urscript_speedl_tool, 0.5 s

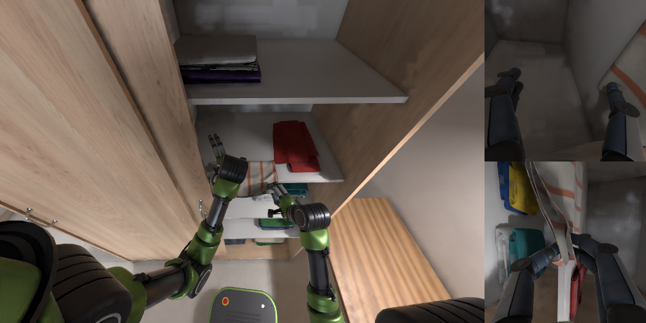R 121 604 381, -38 29 88, -12 -96 27, 1, tips 0 -10 143, 12 9 146, -12 9 146. L -107 516 498, -38 24 89, 9 97 -22, 126, tips 0 75 146, 12 -73 146, -12 -73 146. Base. Head 6 49. Camera 1847, 0 75 66, 100 0 0

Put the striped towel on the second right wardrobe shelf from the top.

speedl(in_tool([0.000, 0.000, 0.000, 0.00, 0.00, 0.00]), a=5) # right
rq_move(255) # right
set_thumb([0.000, 0.000, 0.000]) # right
set_index([0.000, 0.000, 0.000]) # right
set_middle([0.000, 0.000, 0.000]) # right
speedl(in_tool([0.002, 0.007, 0.005, -0.02, 0.00, 0.01]), a=5) # left
rq_move(0) # left
set_thumb([0.000, 0.000, 0.000]) # left
set_index([0.000, 0.000, 0.000]) # left
set_middle([0.000, 0.000, 0.000]) # left
set_base([0.000, 0.000, 0.000])
set_head([0.00, 0.00])
